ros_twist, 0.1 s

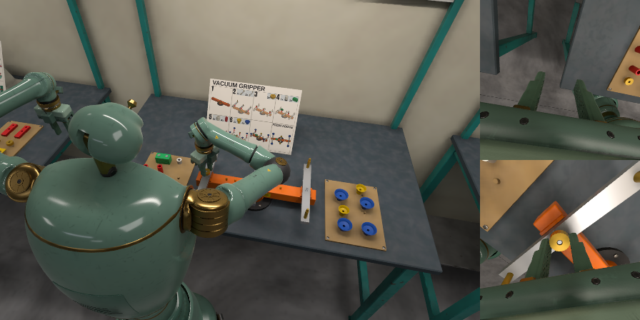R 415 -135 116, 0 -1 -100, 88 -47 1, 28. L 390 403 242, 0 0 -100, -1 -100 0, 45. Base. Camera -360 -377 1019, 68 10 -72, 17 -99 3

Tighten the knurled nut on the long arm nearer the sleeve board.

right_twist: {linear: {x: 0.000, y: 0.000, z: 0.000}, angular: {x: 0.00, y: 0.00, z: 0.00}}
right_gripper: {position: 0.019}
left_twist: {linear: {x: 0.000, y: 0.000, z: 0.000}, angular: {x: 0.00, y: 0.00, z: 0.00}}
left_gripper: {position: 0.045}
cmd_vel: {linear: {x: 0.000, y: 0.000}, angular: {z: 0.00}}
